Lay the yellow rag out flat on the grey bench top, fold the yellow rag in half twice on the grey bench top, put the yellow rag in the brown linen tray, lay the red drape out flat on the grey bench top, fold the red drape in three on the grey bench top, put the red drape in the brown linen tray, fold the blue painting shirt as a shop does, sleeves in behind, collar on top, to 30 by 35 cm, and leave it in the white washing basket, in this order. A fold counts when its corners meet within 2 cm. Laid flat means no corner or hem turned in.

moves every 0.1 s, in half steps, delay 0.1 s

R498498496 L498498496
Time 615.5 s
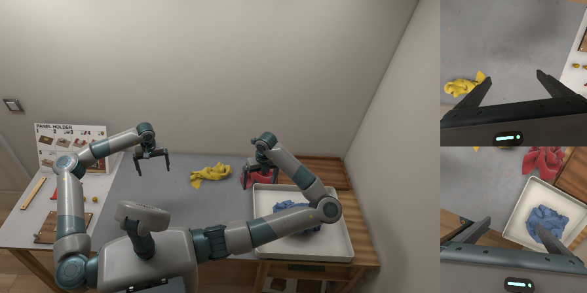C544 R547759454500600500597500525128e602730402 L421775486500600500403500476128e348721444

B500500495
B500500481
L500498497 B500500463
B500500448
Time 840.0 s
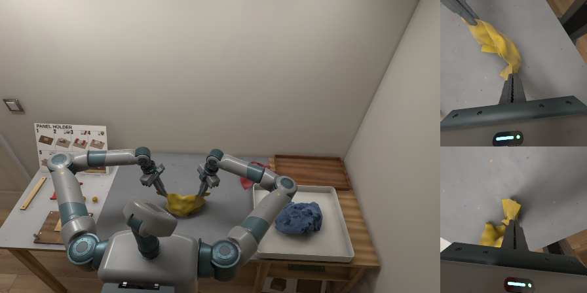C544 R479804473473596493552508415003e573751441 L430804473526596491456503410003e332732455

R512464487495544490500 L487462491499470510500
R511464485495544490500 L488464489500470508500
R509464484495544490500 L490464491500470508500
R508464485497544492500 L491462489500468508500
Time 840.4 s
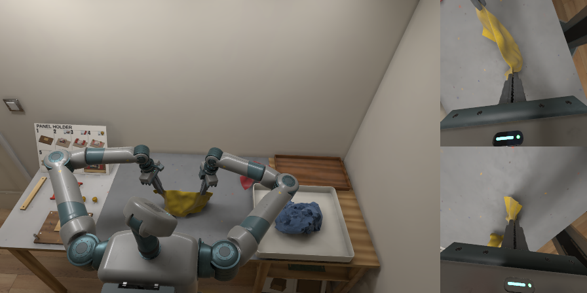C544 R481798470478598497526503404003e574745441 L428797472521598495474501403003e332725454

R505464483497544492500 L491462489499468507500
R505464483497544494500 L492464488500470506500
R502468486497536494500e499468501 L494470489500476506500
R502476489498526496500 L494476492500482503500
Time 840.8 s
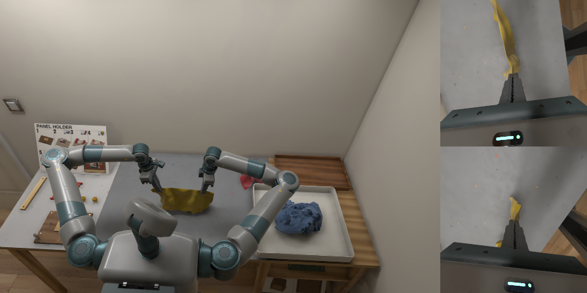C544 R482793468481598500505501400003e574742441 L427792470518598498489500401002e332721453

R501484493
R500492494
R500496497500502500500 L500496497
hold
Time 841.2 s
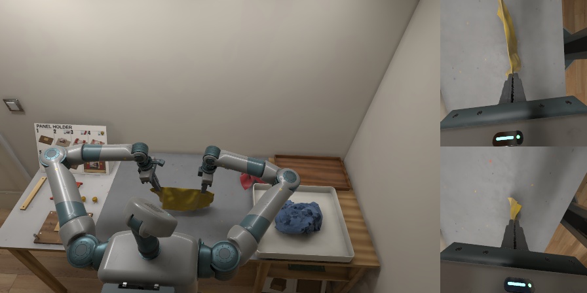C544 R482790467483599501497501400003e573738441 L426790470518598499495500400002e332719453

hold
hold
hold
hold
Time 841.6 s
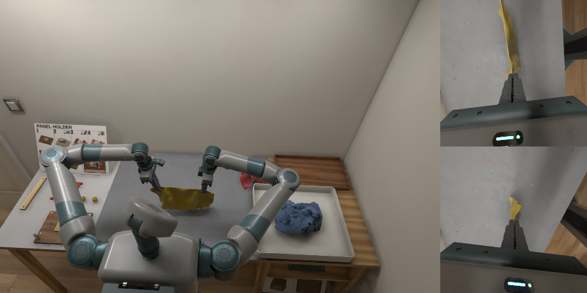C544 R482790467483598501496500400003e574738441 L426790470518598499495500400002e332719453

hold
hold
hold
hold
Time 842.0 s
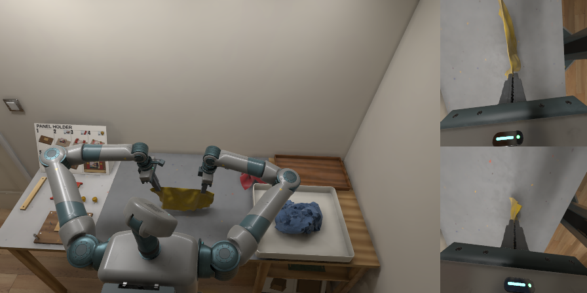C544 R482790467483598501496500400003e574738441 L426790470518598499495500400002e332719453

hold
hold
hold
hold
R498496514 L498498514500500503500
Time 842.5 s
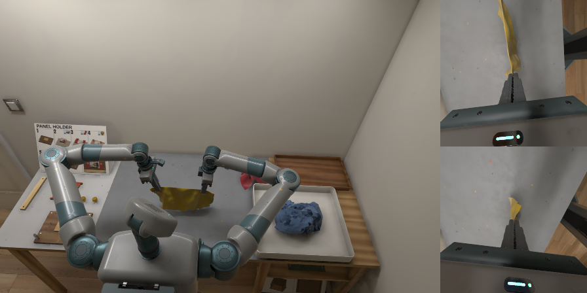C544 R482790467483598501496500400003e574738441 L426790470518598499495500400002e332719453

R496494534500502497500 L496496534
R492488566498502496500 L495494565500500506500
R489484590500502494500 L493492588500500506500e531498517
R489484604500502494500 L491492605502498507500
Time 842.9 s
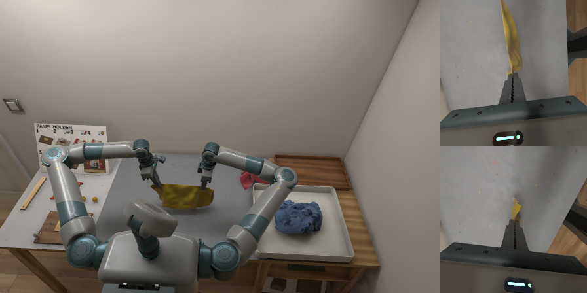C544 R482789476484599500496500400003e569737444 L426789478515599498495499400002e334719454

R491486605501500493500 L493492612503498506500
R497490608 L494492611503500506500
R500492610503500494500 L497492611
R504498614 L498492612502500504500
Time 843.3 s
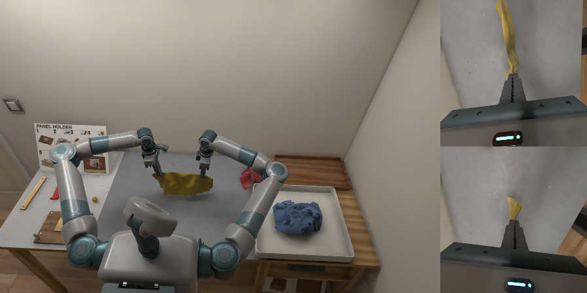C544 R481788492487599500496499400003e562736449 L425788494513599499495499400002e339719457

R506502616 L501494615e567506531
R507504617503500497500 L503496616503498503500
R508504613 L504498612
R506502592 L503500592503500503500
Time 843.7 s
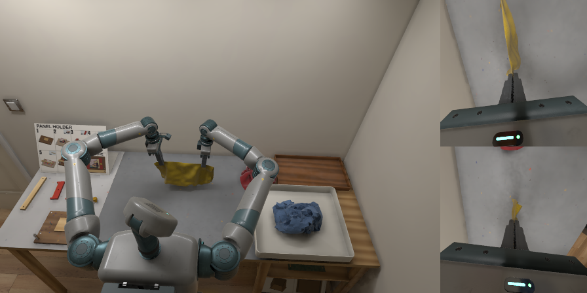C544 R482788513489599499495499400003e550735455 L425788516511599498496499400002e352720462

R505500566 L500502565
R503498538 L500502538
R501498517
L500498503503500500500
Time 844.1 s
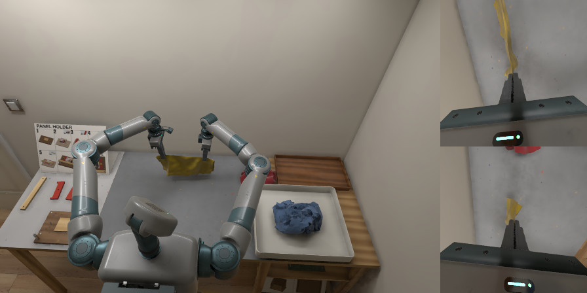C544 R482789522489599500496500400003e544735457 L425788524510599499495499400002e358722465

hold
hold
hold
hold
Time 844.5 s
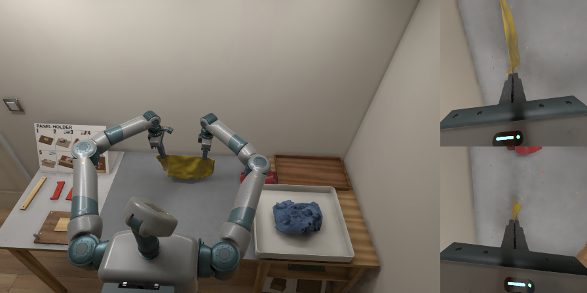C544 R482789522489599501495500400003e544735457 L425788524510599500495500400002e357722465

R498506490504502498500 L501508493503500500500
R498516482507502498500 L501520484508498500500
R494534471514502499500 L499538472514498499500
R495548461520502499500 L497550459520498499500
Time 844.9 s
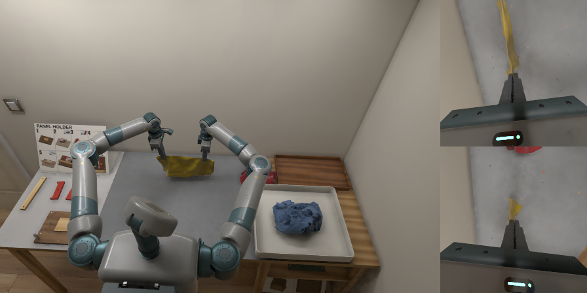C544 R482790521490599503495503400003e545736457 L425791523510599502496503400002e356722464

R495554446523500499500 L493556448523498499500
R497554438524500500500 L494554438524500497500
R498550434524500500500 L495550434524500497500
R498548431524502500500e554528471 L498548431524500497500e464514486
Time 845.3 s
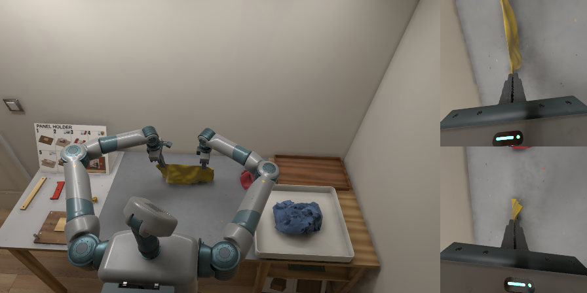C544 R481799513491598516494516401003e555740453 L425799516510598515496516401002e346724461

R497546429525502499500 L500544432524498497500
R495542428525500499500 L500540432525498499500
R494542430524500500500 L500540432527500497500
R494538432524500500500 L498542431525500499500
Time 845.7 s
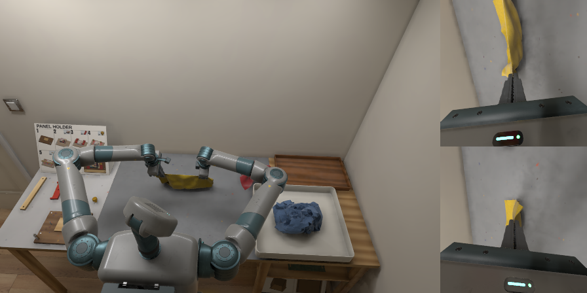C544 R481808501492594532494532405003e565746447 L424808504511594531497532405002e337727457

R494538435524502500500 L498544431525500499500
R496540437527502500500 L498544431525498499500
R498542436527502500500 L500544432527498497500
R498544436528500499500 L500542435527498497500
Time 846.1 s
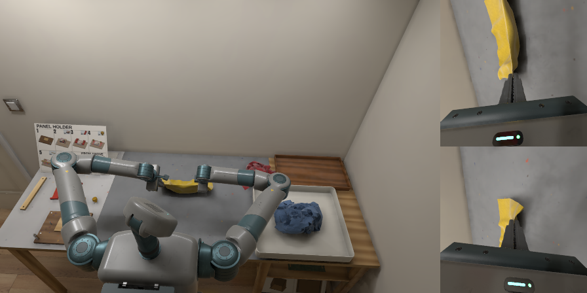C544 R480814491493589546493545411003e568753444 L424815493511589545498545411002e334733457

R497542435525500499500 L501542433527500497500e507558507
R497542435525500499500 L501542433525500499500
R495540434523502499500 L500540435525500499500
R495542431521502500500 L497540435523498499500
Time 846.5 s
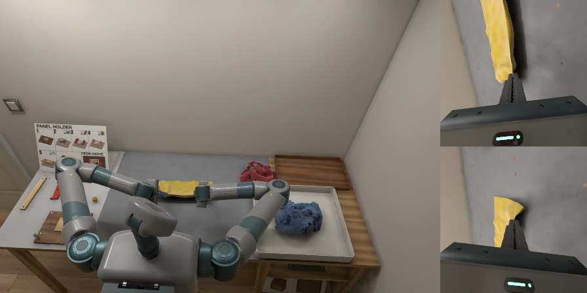C544 R480822480494581558493558419003e568762442 L424822482512581557499558418002e336743458

R497540429518502501500e487564494 L494540435520498499500
R499540429516500501500 L493540437515498498500e521572503
R500532441511500499500 L496534445511500499500
R501524457 L498524460
